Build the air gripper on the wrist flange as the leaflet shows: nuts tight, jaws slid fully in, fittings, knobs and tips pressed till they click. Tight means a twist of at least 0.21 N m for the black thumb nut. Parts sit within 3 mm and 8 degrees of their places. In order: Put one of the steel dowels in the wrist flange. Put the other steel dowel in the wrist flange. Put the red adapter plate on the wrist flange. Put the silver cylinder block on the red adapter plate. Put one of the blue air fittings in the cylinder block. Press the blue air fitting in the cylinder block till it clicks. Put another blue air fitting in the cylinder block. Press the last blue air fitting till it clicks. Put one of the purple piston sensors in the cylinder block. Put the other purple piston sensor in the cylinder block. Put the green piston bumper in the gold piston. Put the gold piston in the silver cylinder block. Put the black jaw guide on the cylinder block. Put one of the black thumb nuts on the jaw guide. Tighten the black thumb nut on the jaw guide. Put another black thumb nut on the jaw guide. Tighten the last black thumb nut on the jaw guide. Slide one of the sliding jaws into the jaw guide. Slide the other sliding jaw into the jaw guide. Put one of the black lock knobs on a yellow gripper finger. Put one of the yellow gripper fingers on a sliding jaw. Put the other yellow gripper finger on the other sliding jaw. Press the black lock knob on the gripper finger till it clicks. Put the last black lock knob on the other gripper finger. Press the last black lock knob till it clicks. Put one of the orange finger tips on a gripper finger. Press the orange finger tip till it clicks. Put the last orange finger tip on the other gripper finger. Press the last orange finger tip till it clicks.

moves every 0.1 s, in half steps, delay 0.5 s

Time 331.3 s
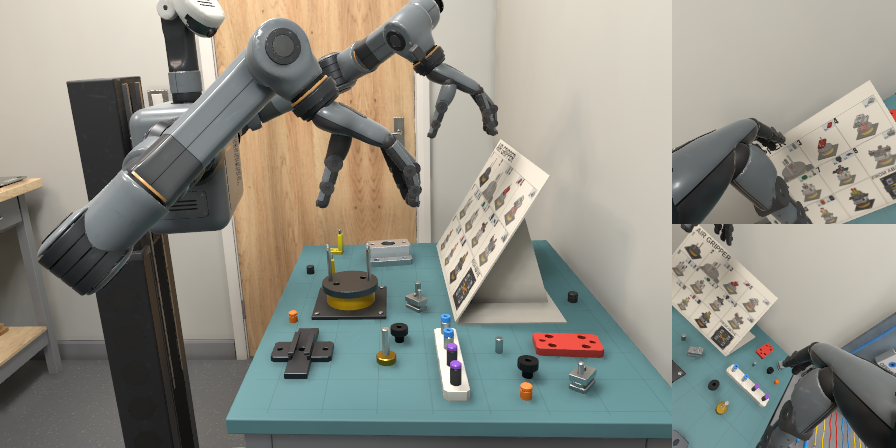C516 R507544437500600500600500504096t517487622i529606624m506607625r482607621e415552422 L559535530500600500400500496096t517513622i529394623m506393625r482393621e498506608

hold
B498500504
B492500516
B483500533
R497498504 L495496505 B475499549
B470498561
R495496505 L495496507 B466498569
R500498502 B464498571
B464498570
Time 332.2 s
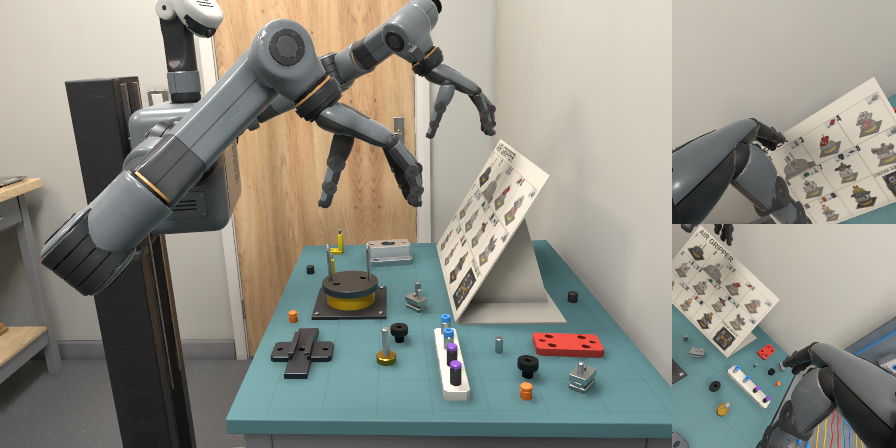C516 R509544441500600501600500508096t517487622i529606624m506607625r482607621e416552422 L557536535500600501400500491096t517513622i529394623m506393625r482393621e492506612

R500500498 B466498566
B470498558
R500500500 B476499546
L504502499 B483499531
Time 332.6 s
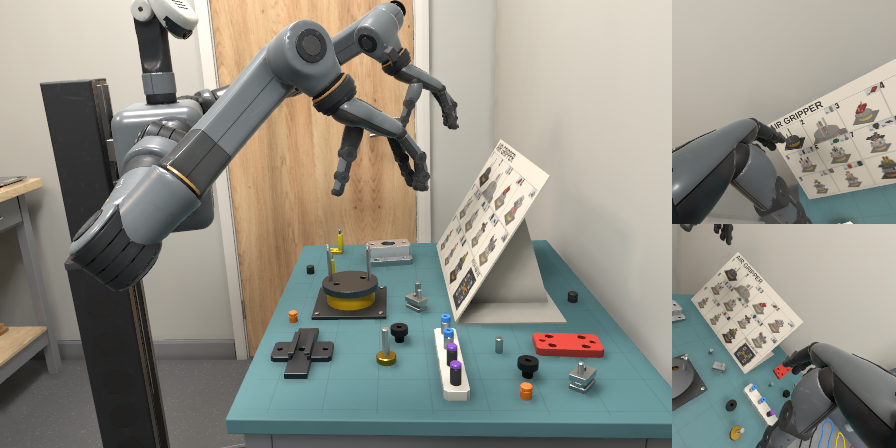C516 R513544461500600500596500527096t517487622i529606624m506607625r482607621e427552424 L542535564500600500404500472096t517513622i529394623m506393625r482393621e464506625

R503502496 B491500514
R503504495 L505502495 B492500500
B483500490
B469500484
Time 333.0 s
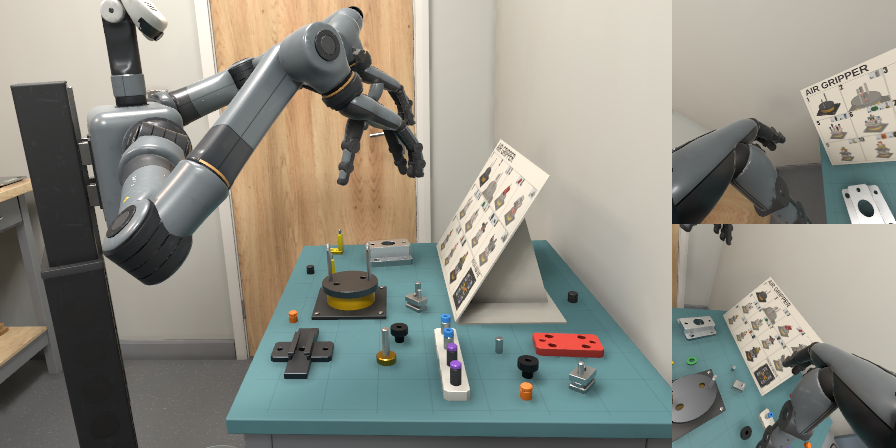C516 R513543480500600500590500544096t517487622i529606623m506607625r482607621e435552428 L523535585500600500410500456096t517513622i529394623m506393625r482393621e436506632

B455501478
R485492493 L485490491 B446501474
R489494494 B442501472
B443501474
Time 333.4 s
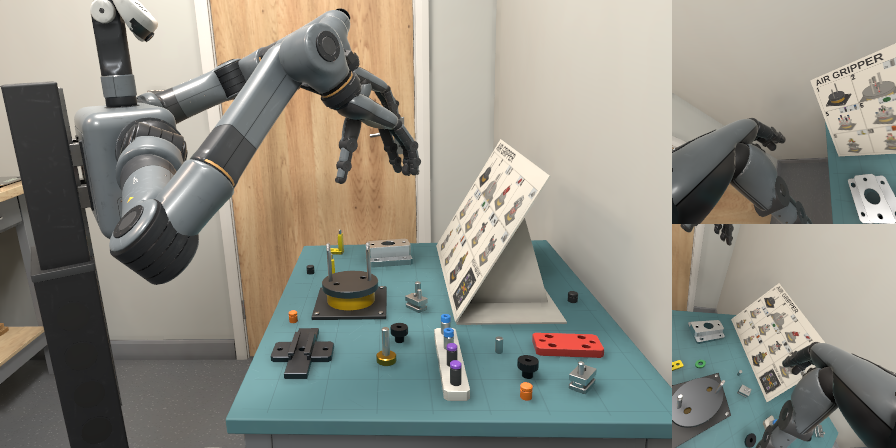C516 R511545479499600500589501545096t517487622i529606623m506607625r482607621e432552426 L520536585499600500411499454096t517513622i529394623m506393625r482393621e430506630

B448501476
B458501481
R503500505 L501502504 B472500488
B487500495
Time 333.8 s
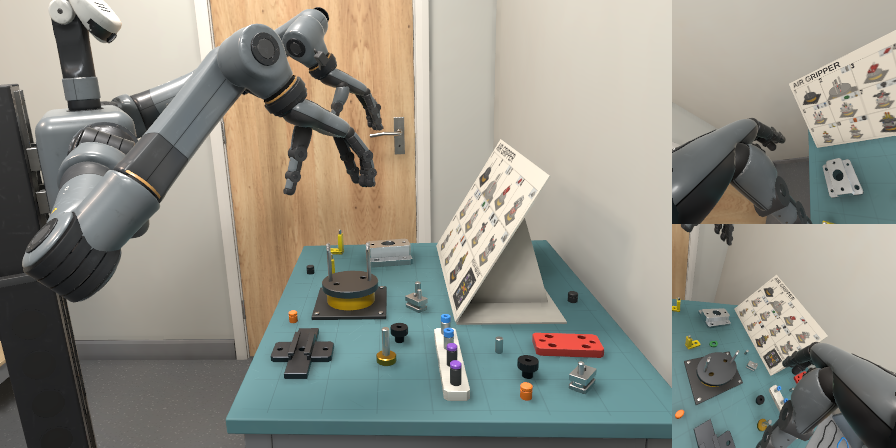C516 R485544460500600501592500539096t517487622i529606623m506607625r482607621e405552413 L502534564500600500408500461096t517513622i529394623m506393625r482393621e417506617

B501500493
B512500480
R508504502 B520499463
R501502494 B527499448
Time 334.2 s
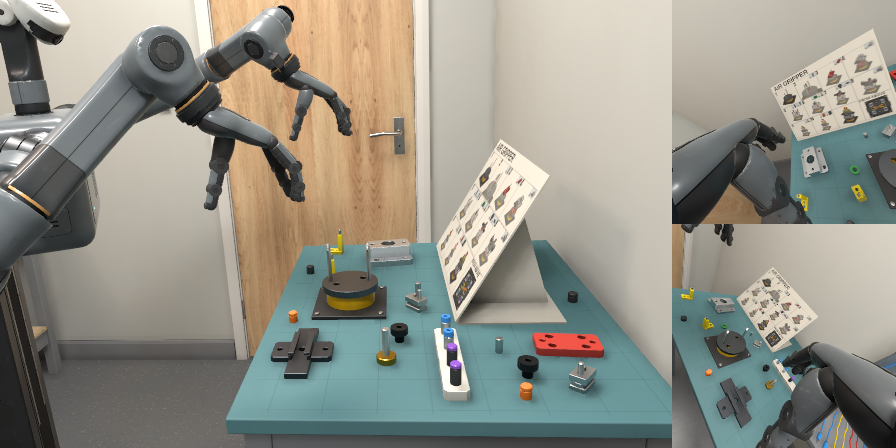C516 R463543445501600501594499533096t517487622i529606623m506607625r482607621e380552404 L486534548501600501406501467096t517513622i529394623m506393625r482393621e405506606

L500498492 B532498438
L501500494 B535498432
R502502500 B537497429
B537498431
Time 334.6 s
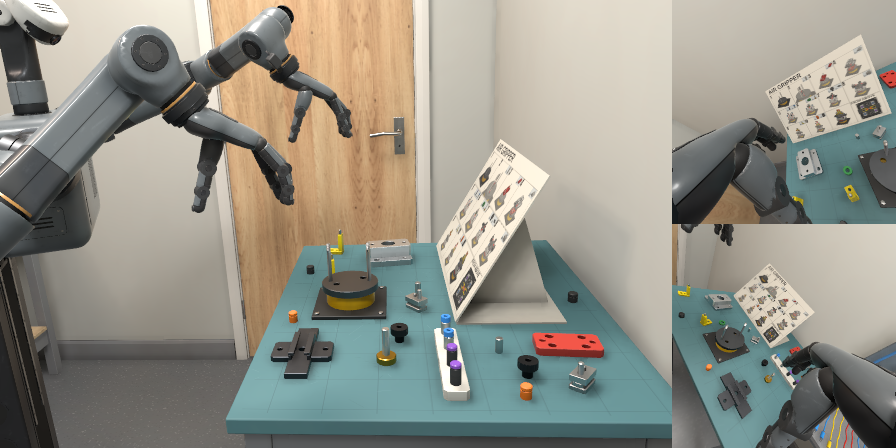C516 R463544441500600500596500528096t517487622i529606623m506607625r482607621e377552403 L492535543500600500404500472096t517513622i529394623m506393625r482393621e413506604

B533498438
B528498448
B521499459
B513499475
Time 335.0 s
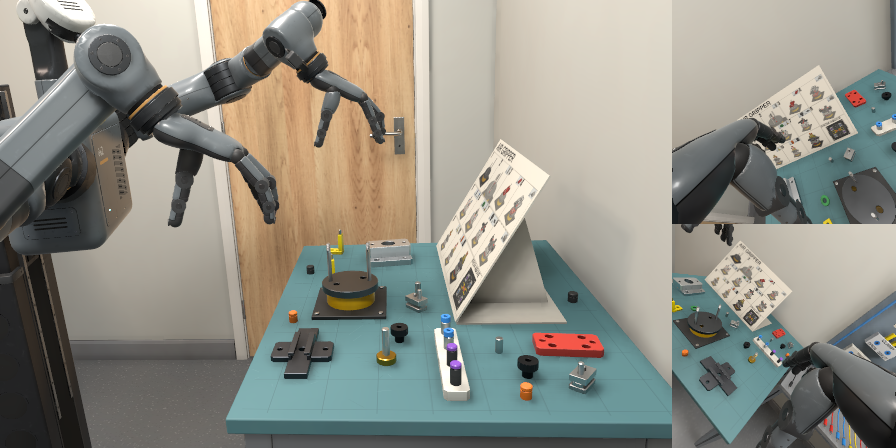C516 R458544420500600500600500508096t517487622i529606623m506607625r482607621e367552401 L507535514500600500400500492096t517513622i529394623m506393625r482393621e443506590

R499496504 L497498505
R501496506 L498498508
hold
hold
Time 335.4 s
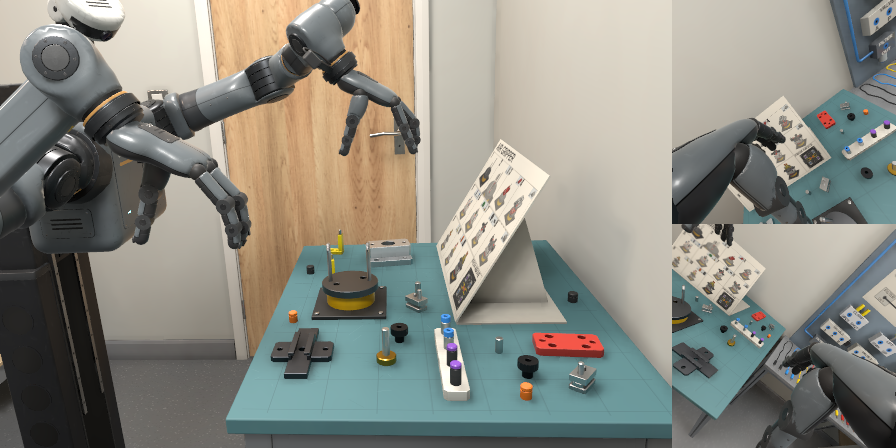C516 R452544404500600501600500492096t517487622i529606623m506607625r482607621e359552401 L516535489500600501400500508096t517513622i529394623m506393625r482393621e465506575

L500500498
R500502498
hold
hold
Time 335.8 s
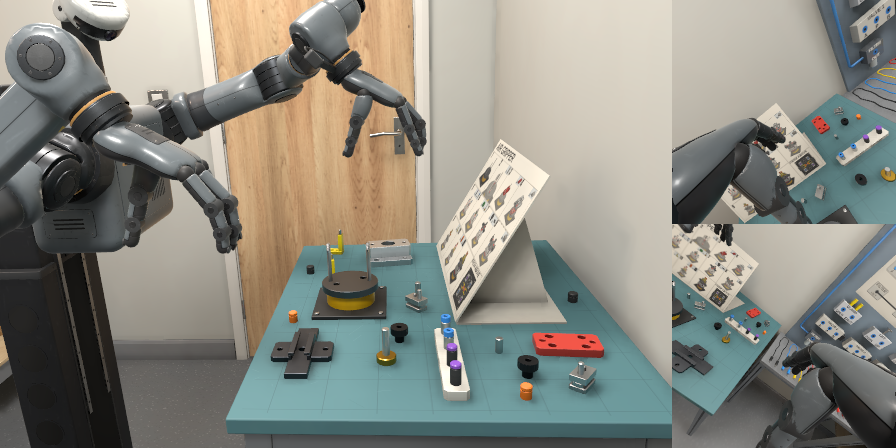C516 R452544404500600500600500490096t517487622i529606623m506607625r482607621e359552401 L517535488500600500400500509096t517513622i529394623m506393625r482393621e466506574

hold
hold
hold
Rm500492500r500498500
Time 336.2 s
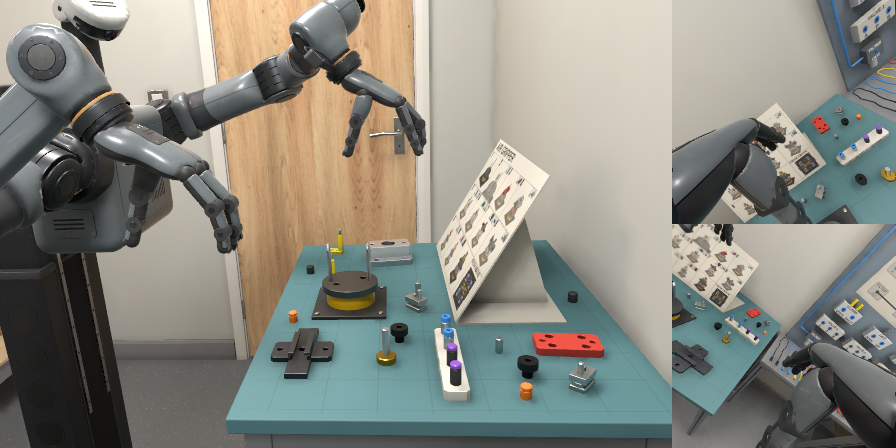C516 R452544403500600500600500490096t517487622i529606623m506607625r482607621e358552401 L517535487500600500400500509096t517513622i529394623m506393625r482393621e466506574

Rm500470495r502475501
Ri500499500m500447475r505446485
Rm500449455r504442459
Rm500470458r502462447
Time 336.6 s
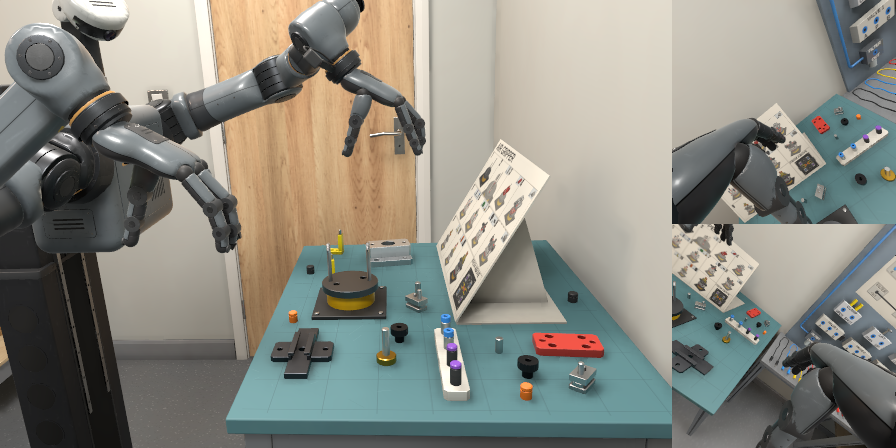C516 R452544403500600500600500490096t517487622i529606623m506607625r482607621e358552401 L517535487500600500400500510096t517513622i529394623m506393625r482393621e466506574

Rr500487466
hold
Rm500500498r500500495
hold
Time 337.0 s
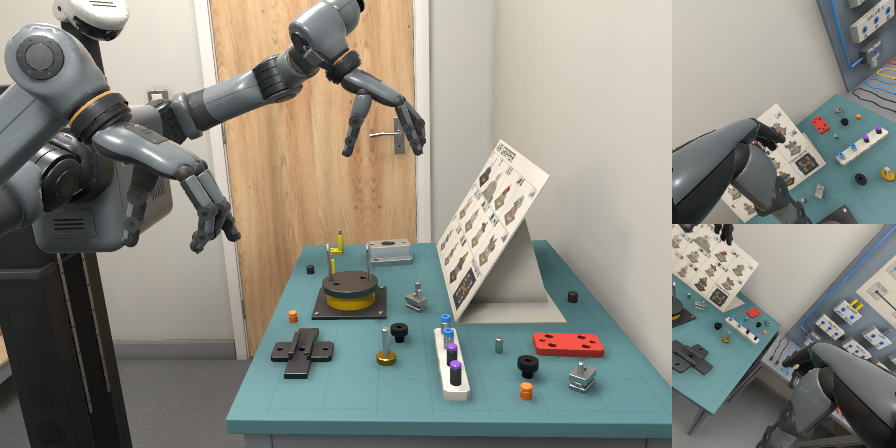C516 R452544403500600500600500490075t517487622i529605624m506553600r487553605e358552401 L516535487500600500400500510096t517513622i529394623m506393625r482393621e466506574

Re514520501
Re535534501
R500500500e540538502
Re540538504
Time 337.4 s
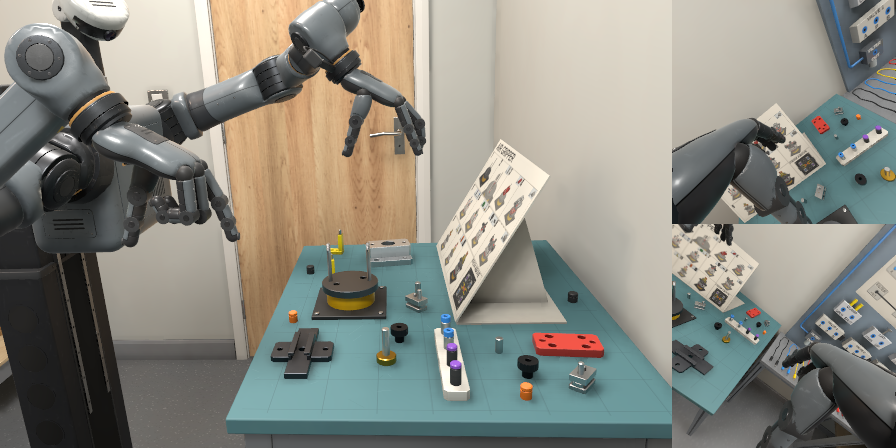C516 R452544403500600500600500490071t517487622i529605624m506544576r487540570e358552401 L516535487500600500400500510096t517513622i529394623m506393625r482393621e466506574

R504502501t500503501i499492502e536530505
R517506506t500508502i499486502e515502499
R535512511t500512502i499485501e496476491
R555522519t500510501i499489500e501466486
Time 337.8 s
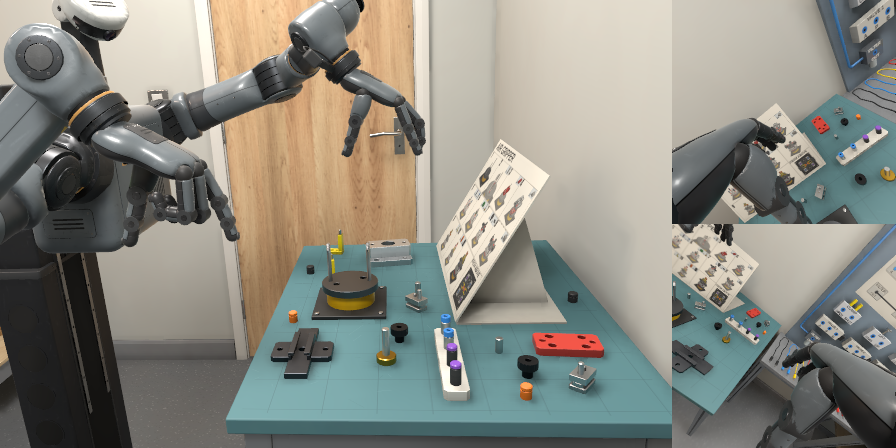C516 R452544403500600500600500490071t517487622i529605624m506544575r487540567e364558401 L516535487500600500400500510096t517513622i529394623m506393625r482393621e466506574

R570528528t500511500i499490500
R584536539t500509500i499489500
R591540545t500510500i499489500e542468486
R594540548t500510500i499489500e552462486
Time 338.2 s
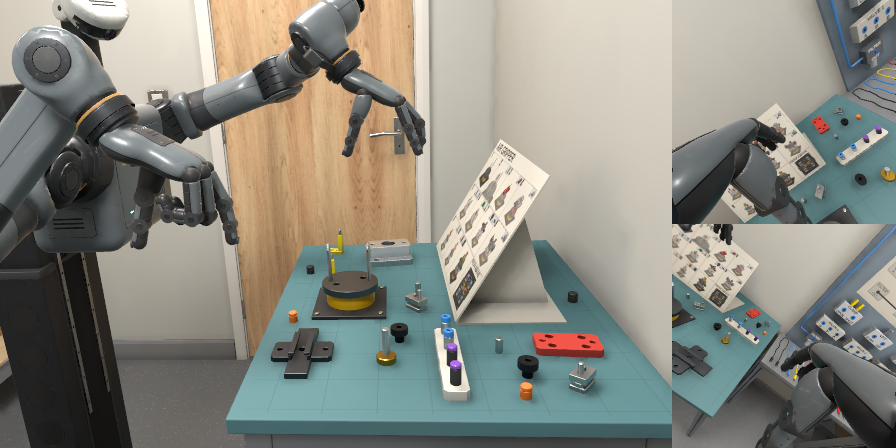C516 R456545404500600500600500490057t517495624i528592625m506544575r487540567e367559401 L516535487500600500400500510096t517513622i529394623m506393625r482393621e466506574

R596540548t500509500i499489500e556452487
R597540546t500508500i500494500e559446489
R597540544499502496500t500508500i500496500e568454495
R598540540t500509500e581484504
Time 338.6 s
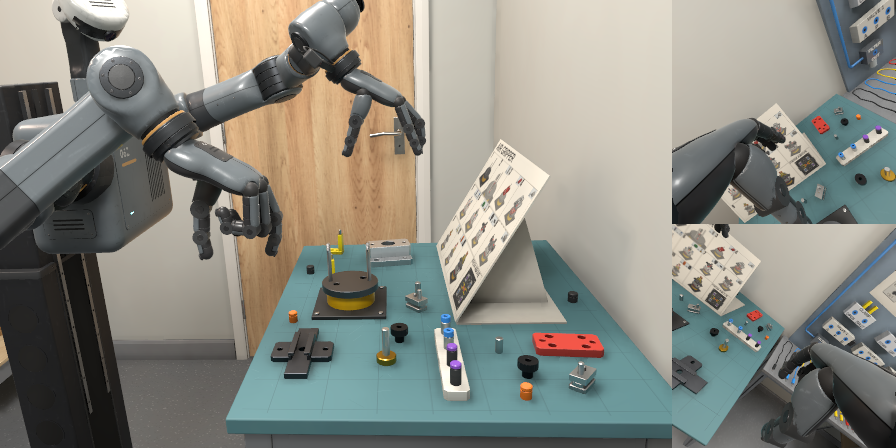C516 R472553412499600501600501491038t517507624i526578625m506544575r487540567e374551397 L516535487500600500400500510096t517513622i529394623m506393625r482393621e466506574

R598540540t500504499i499492498m500500499r500500499e593524515
R599542544503500496500t501518495i498480493m500500497r500500497e597540524
R597544546t500501500i500500499m500499500r500501500e597546534
R599542546t501509498i500497499m500500499r500500499
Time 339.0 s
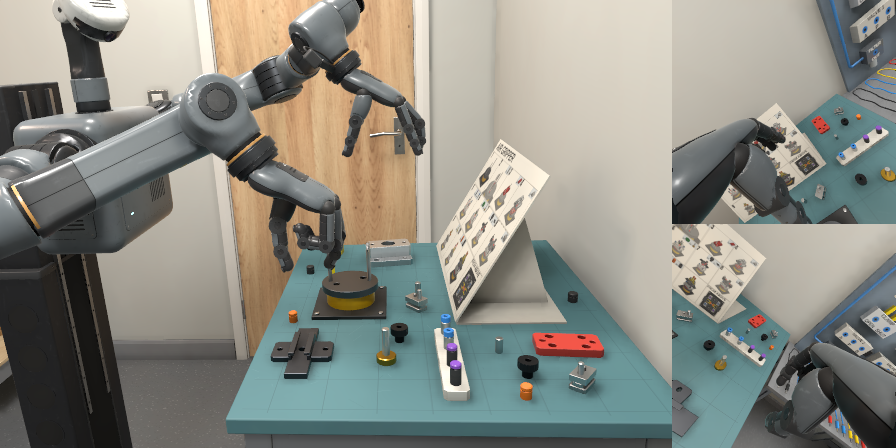C516 R493562422499600500600501490022t517518624i525569625m506544575r487540567e387540395 L516535487500600500400500509096t517513622i529394623m506393625r482393621e466506574

R599542546t499495502i501512504m500500501r500500502
R596542548m500500501
R596542548r500500501
R597542546i500502500
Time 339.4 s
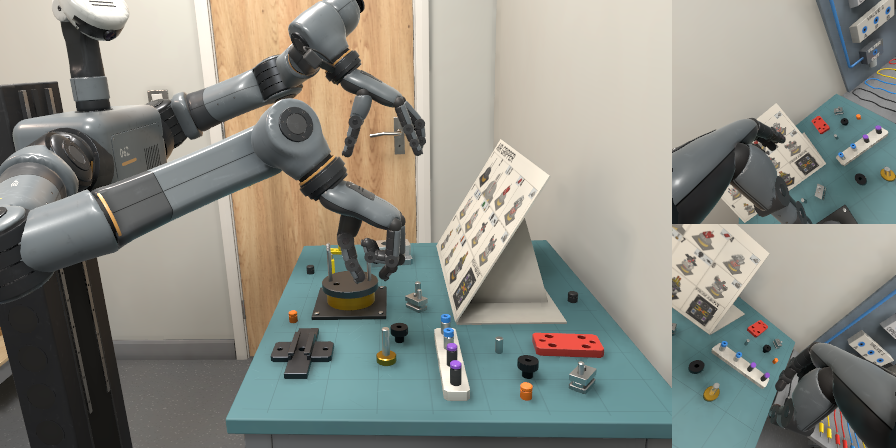C516 R513571430499600501599501490002t518531622i524555621m506544573r487540565e408546400 L517535487500600500400500510096t517513622i529394623m506393625r482393621e466506574

R597540546
R595540546
R587542542
R561550531
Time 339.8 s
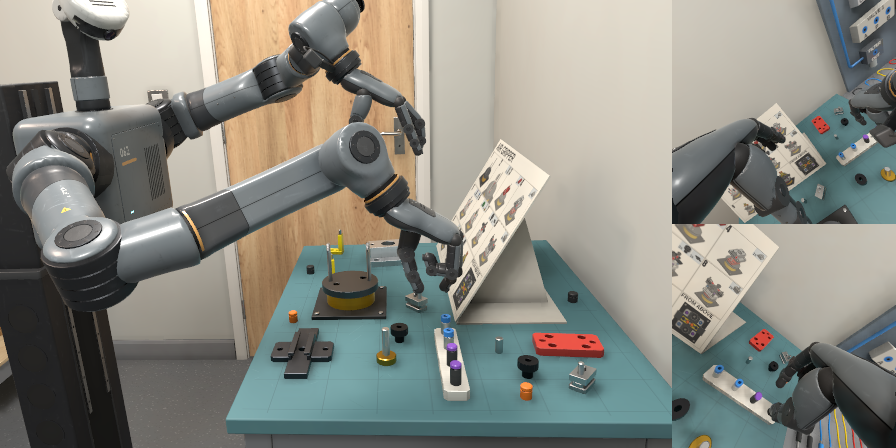C516 R534581440499600500600501490012t517526624i525567625m506544575r487540567e427553412 L517535487500600500400500509096t517513622i529394623m506393625r482393621e466506574

R535556517
R515552507
R504540503
R500522502
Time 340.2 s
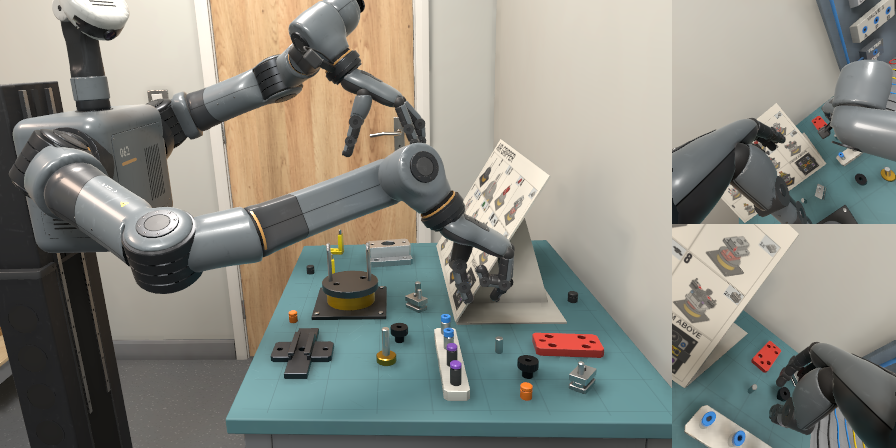C516 R554590449499600500600501490013t517526624i525567625m506543575r487540567e443553428 L517535487500600500400500509096t517513622i529394623m506393625r482393621e466506574

R500506500
hold
hold
hold
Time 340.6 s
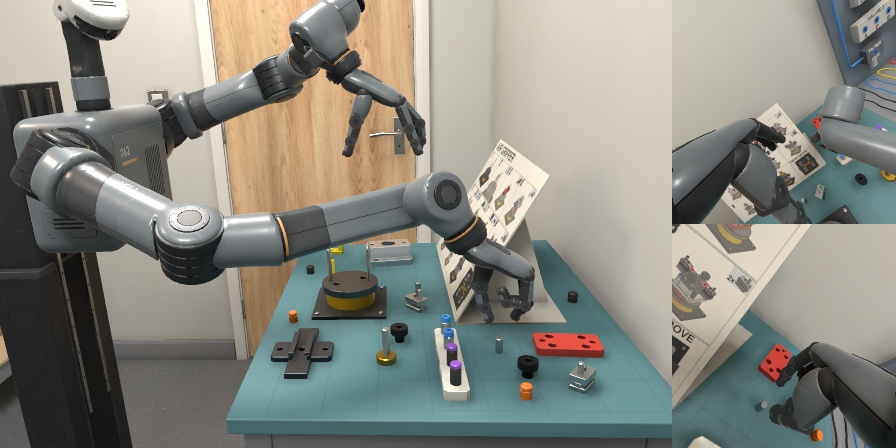C516 R558600451500600500600500491013t517526624i525567625m506543575r487540567e446556434 L517535487500600500400500509096t517513622i529394623m506393625r482393621e466506574

R498502500
R495516503500500502500
R495530505500498502500
R495536505
R498530502
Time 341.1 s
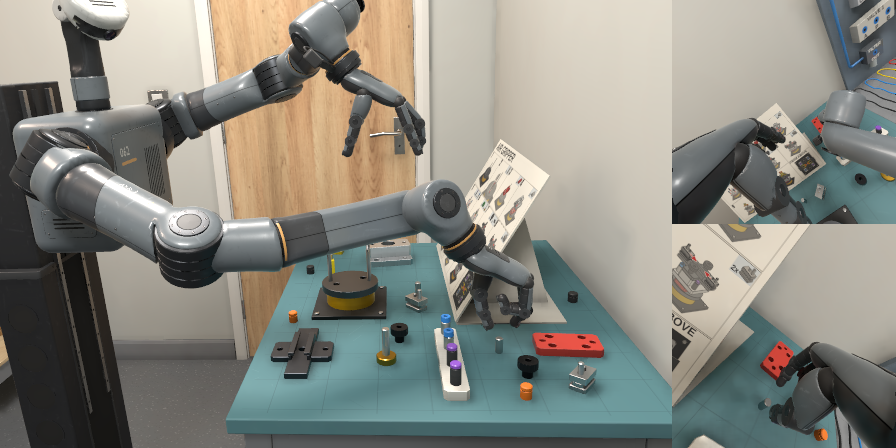C516 R558601451501600500600499491013t517526624i525567625m506543575r487540567e445556434 L516535487500600500400500510096t517513622i529394623m506393625r482393621e466506574

R500516500
R500504500
hold
hold
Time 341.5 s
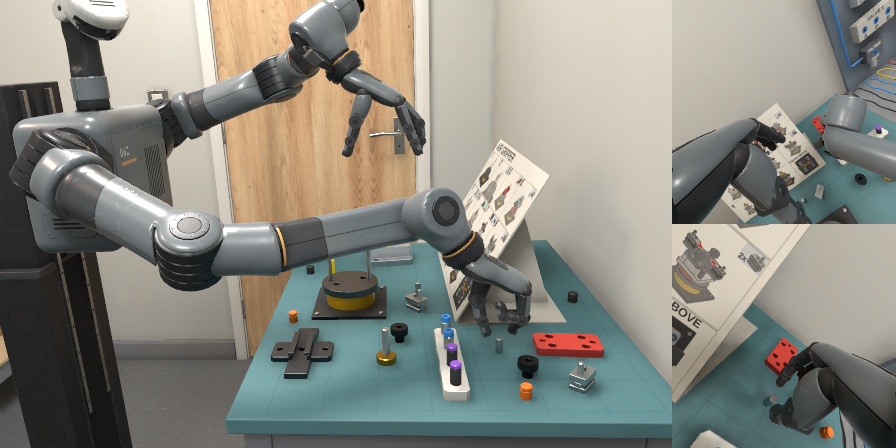C516 R557606451500600500600500491013t517526624i525567625m506543575r487540567e445559435 L517535487500600500400500510096t517513622i529394623m506393625r482393621e466506574

hold
R500500500t500504500i500497500
Rt500506500i499495500
Rt500506500
Rt500505500i499495500
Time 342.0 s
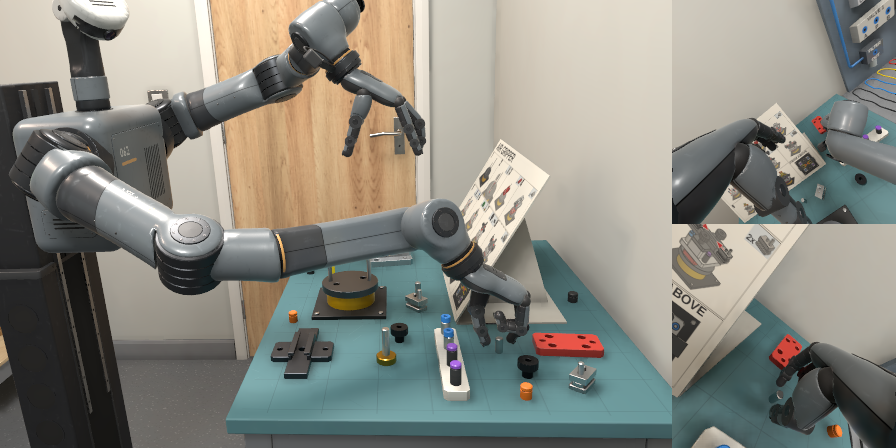C516 R557608452500600500600500491013t517526624i525567625m506543575r487540567e445559435 L517535487500600500400500510096t517513622i529394623m506393625r482393621e466506574

Rt500505500i499495500
Rt500505500i499495500
Rt500505500i499494500
Rt501503499i500496499
Rt501509497i499491496m500500498r500500498
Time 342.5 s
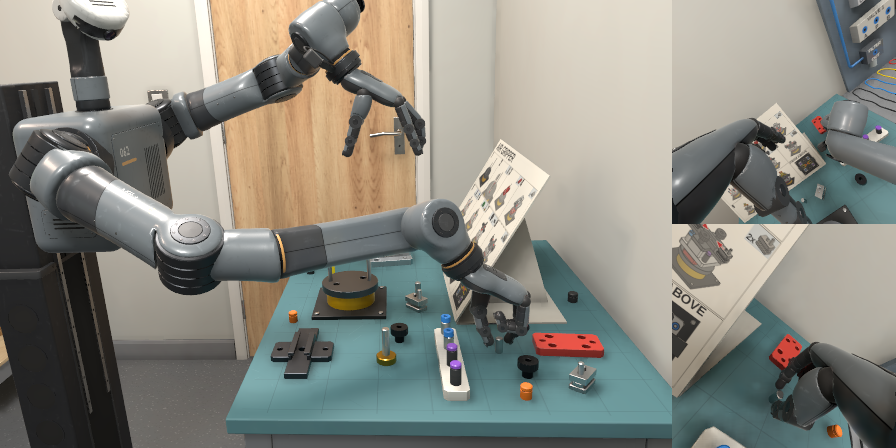C516 R557609452500600500600500491004t517532624i525562625m506543575r487540567e445559435 L517535487500600500400500510096t517513622i529394623m506393625r482393621e466506574

Rt502515494i499486493m500500497r500500497
Rt503516494i499485493m500500497r500500497
Ri499485494m500500497r500500497
Rm500500497r500500497
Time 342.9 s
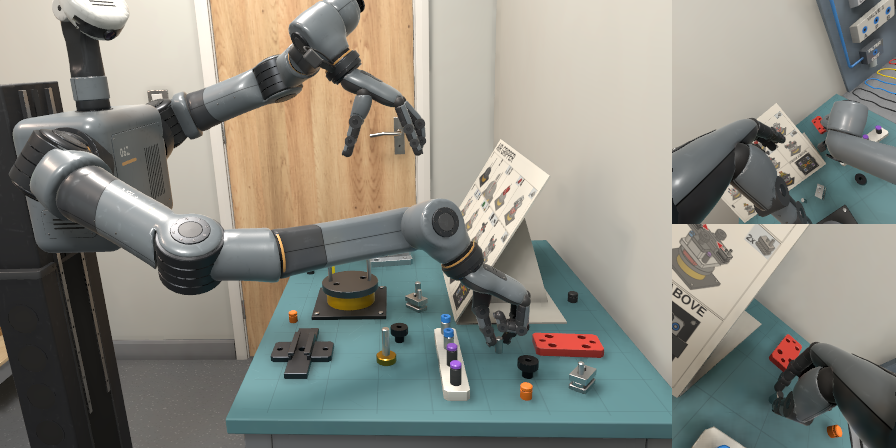C516 R557608452500600500600500491000t516535624i524558626m506543575r487540567e445559435 L516535487500600500400500510096t517513622i529394623m506393625r482393621e466506574

Rm500500497r500500497
Rm500500497r500500497
R500496500 L500500502
R500484500m500500497r500501497 L497502516
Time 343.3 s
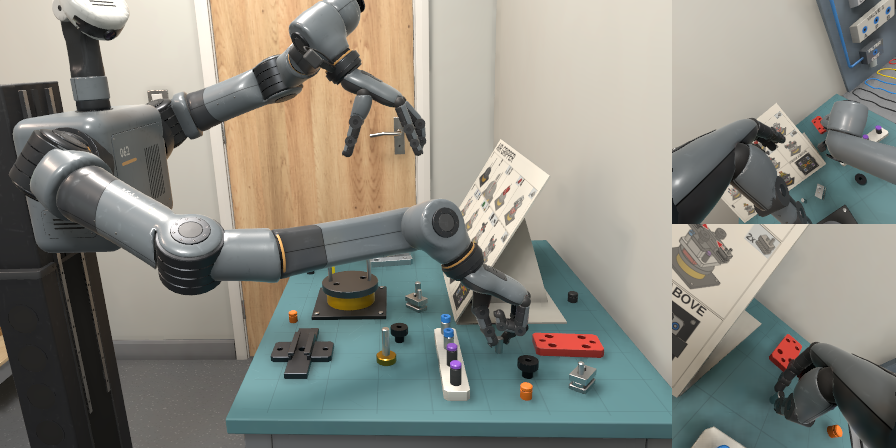C516 R557609452500600500600500491000t515537623i524557624m506544571r487540563e445559435 L517535487500600500400500510096t517513622i529394623m506393625r482393621e466506574

R498466502 L495506534
R490446508500498500500m500500497e496480479 L493508554
R480434516t506514496m500501498r500501499 L492510570
R459430531500496500500 L489514584
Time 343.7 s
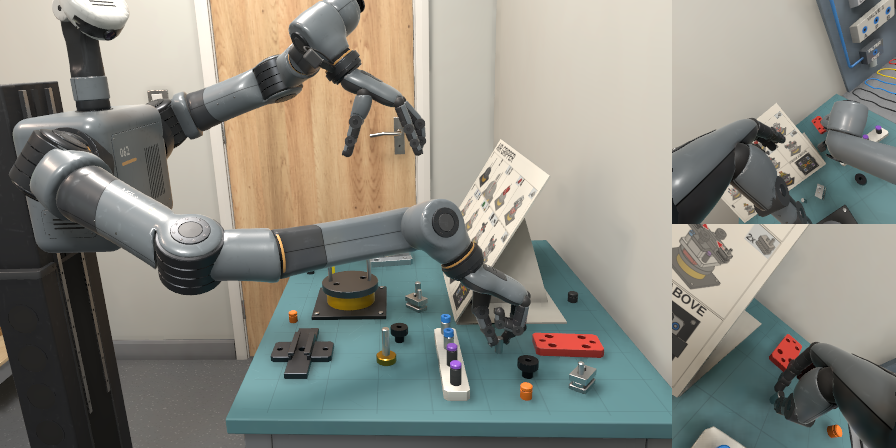C516 R557608452500600500600500491000t515537623i524557625m506544568r487540560e445559435 L517535487500600500400500510096t517513622i529394623m506393625r482393621e466506574

R440436545500496500500 L487516593
R425448556500494500500 L488516600
R416464565500494502500 L487516604
R413476568500494502500 L487518604
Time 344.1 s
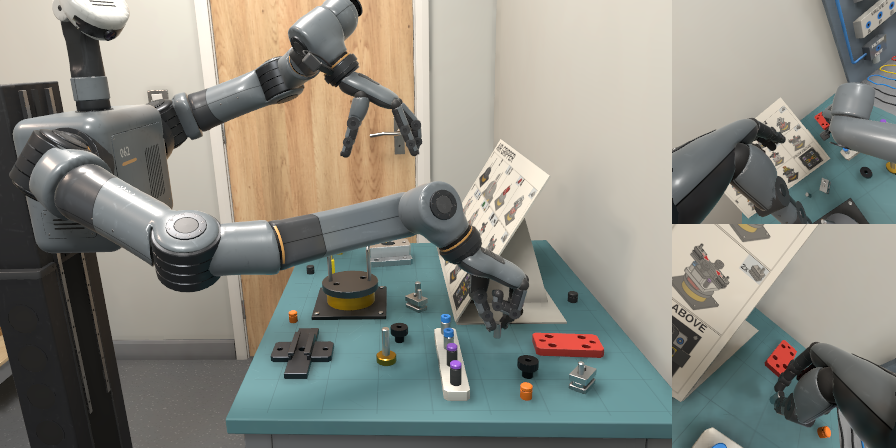C516 R555598453500600500600500492000t515537623i524557625m506544564r487542557e444556431 L515537498500600500400500510096t517513622i529394623m506393625r482393621e466507585

R413480568500494502500e476508477 L488518602
R413482568500492502500 L488518600
R413482568500492502500 L488518602502500500500
R413480568500494502500 L488516602
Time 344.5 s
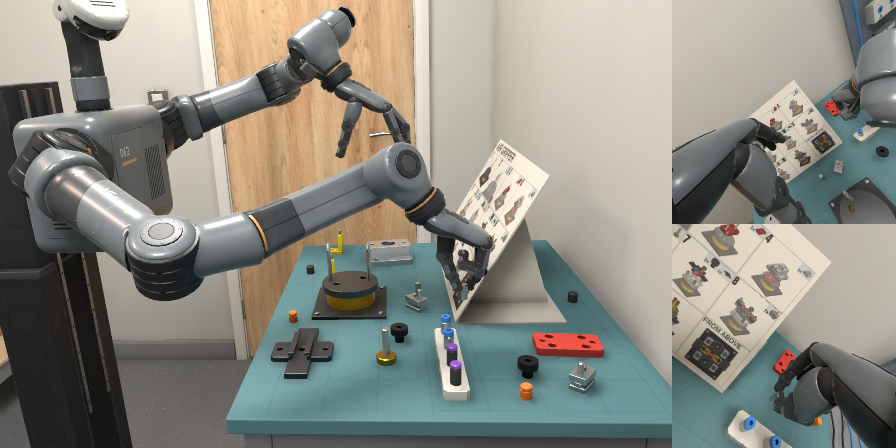C516 R540587465501600500600499496000t516537623i524557625m506545564r487542557e437557423 L513540519501600500400501510096t517513622i529394623m506393625r482393621e461510605

R413482568500494502500 L488516602
R412488570500492502500 L488518602
R414498571500494502500 L488518602
R422518564500494502500 L488518602
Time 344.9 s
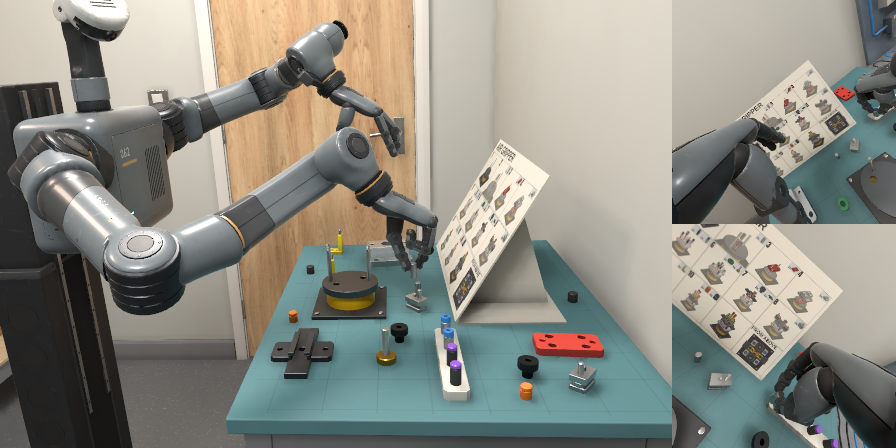C516 R522582479501600500600499501000t516536623i524557625m506545564r487542557e433560419 L510545540501600500400501510096t517513622i529394623m506393625r482393621e450513624

R434538552 L488516600
R456554536502496500500e485522503 L490518590
R478558518 L493522574
R493552505 L495534544
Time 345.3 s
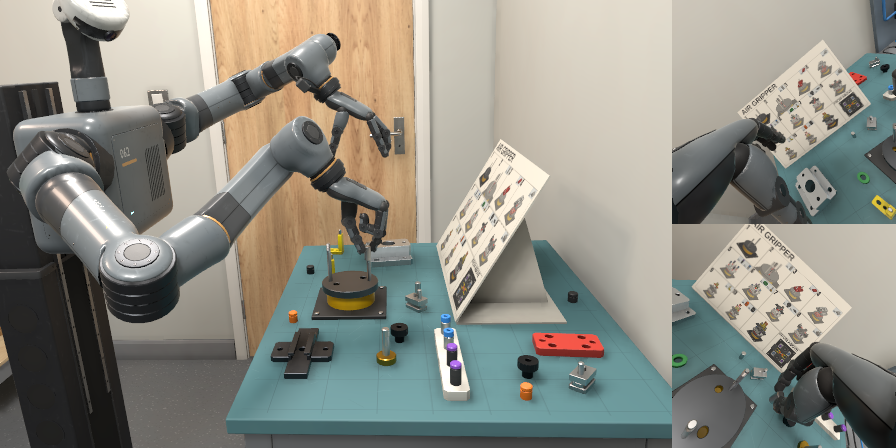C516 R503580494501600499600499506000t516536623i524557625m506545564r487542557e432563420 L508548562500600500400500510096t517513622i529394623m506393625r482393621e433513638

R498538500500500502500 L498542518
R500520498 L501530504
R502506500
hold
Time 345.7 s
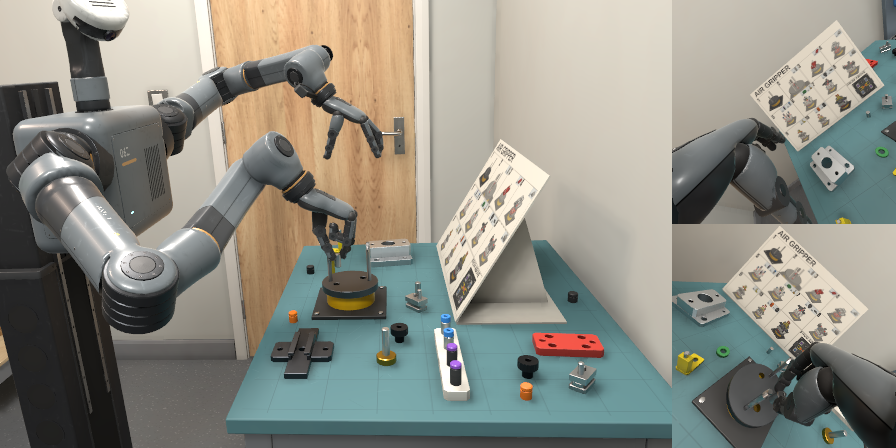C516 R493589502501600500600499509000t516536623i524557625m506545564r487542557e429567421 L505552582500600500400500510096t517513622i529394623m506393625r482393621e415510644

hold
Rt506515495i499484494m500500499r500501499
hold
R498500500
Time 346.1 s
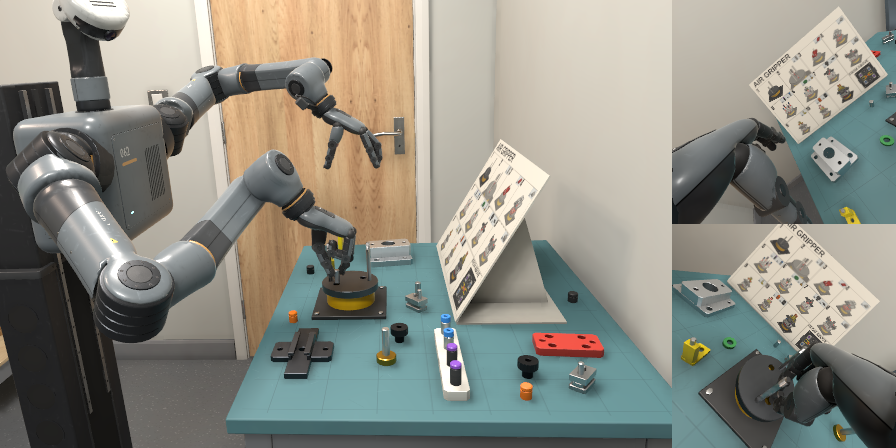C516 R493594502500600500600500509000t516536623i524557625m506545564r487542557e428569421 L505558584500600500400500510096t517513622i529394623m506393625r482393621e413509645

R496500501502500498500
R493500503504500499500
hold
hold
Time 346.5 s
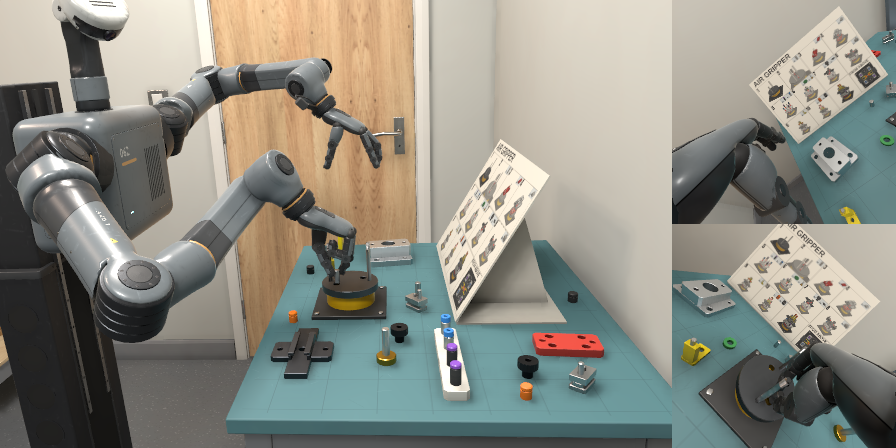C516 R493594502500600500600500509000t516536623i524557625m506545563r486543556e428569421 L505558584500600500400500510096t517513622i529394623m506393625r482393621e413509645

hold
hold
R502502498
hold
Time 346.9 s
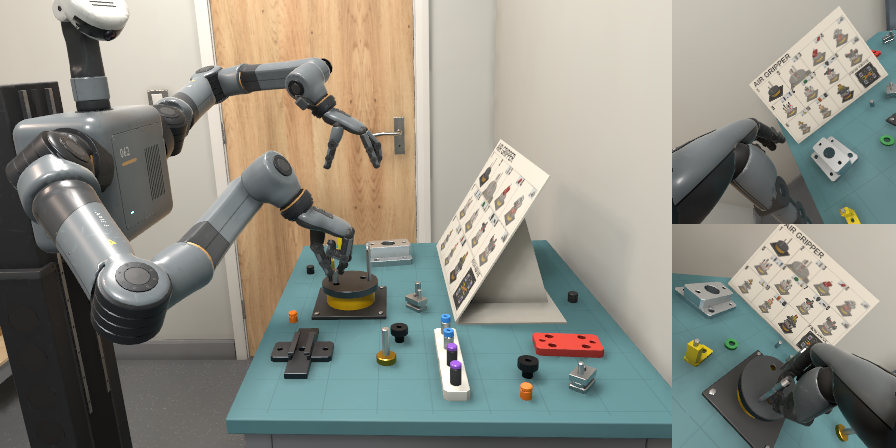C516 R492594503501600502600499509000t516536623i524557625m506545563r486543556e427570421 L505558584500600500400500510096t517513622i529394623m506393625r482393621e413509645

R500502500
R500502500
R500502500
R500502500
R500504500
hold
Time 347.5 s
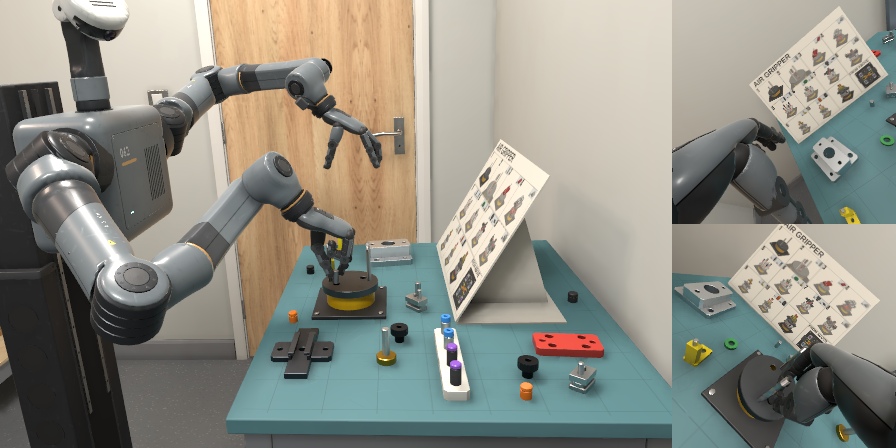C516 R492595502501600502600499509000t516536623i524557625m506545563r486543556e427570421 L505558584500600500400500510096t517513622i529394623m506393625r482393621e413509645

R500502500
R500504500
R500506500
R498508500
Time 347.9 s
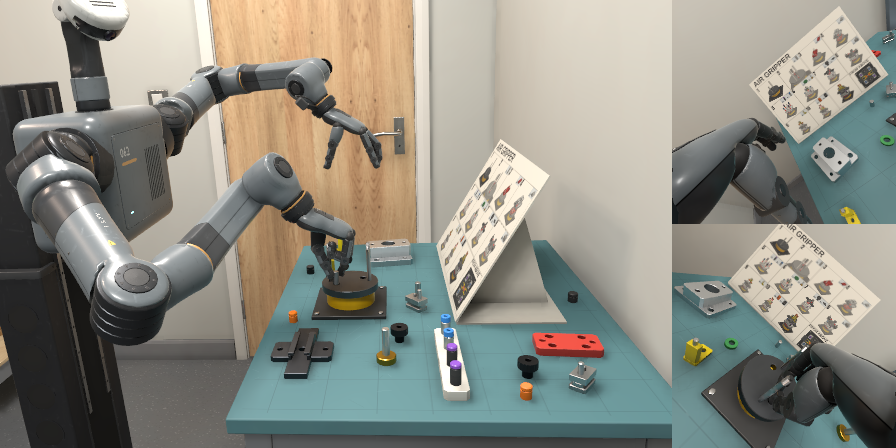C516 R492595502501600502600499509000t516536623i524557625m506545563r486543556e426570421 L505558584500600500400500510096t517513622i529394623m506393625r482393621e413509645

R498508500
R500506500
hold
hold
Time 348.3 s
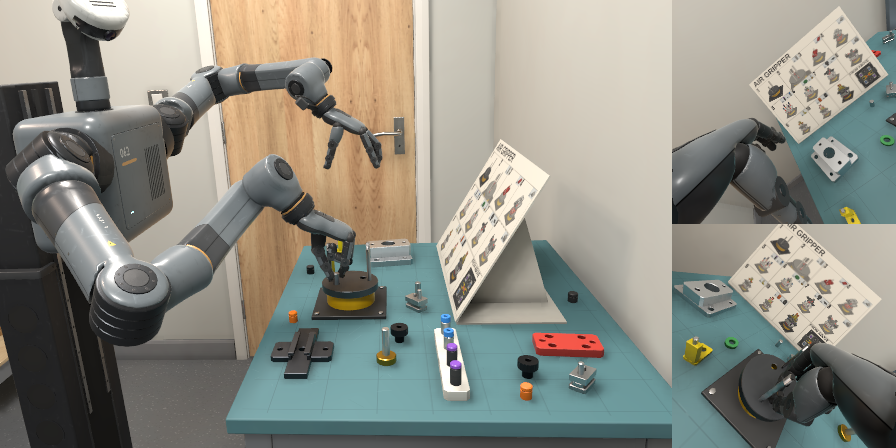C516 R492596502501600502600499509000t516536623i524557625m506545563r486543556e426570421 L505558584500600500400500510096t517513622i529394623m506393625r482393621e413509645

hold
Rt502508498i499492497
Rt500501500i500499500
Rt500499500i500501500
